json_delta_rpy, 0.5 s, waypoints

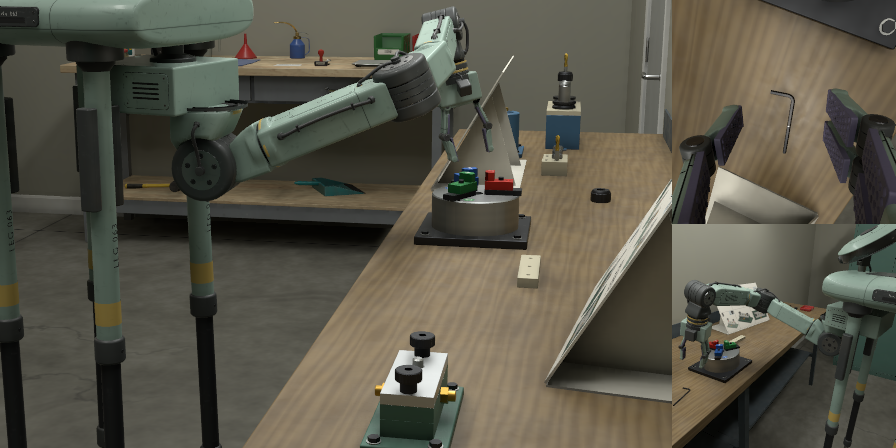R 524 481 131, 24 6 -97, -80 -55 -23, 64. Base. Camera 1251 -1548 492, -44 87 -23, 89 45 -1

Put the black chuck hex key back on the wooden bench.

{"done": true}
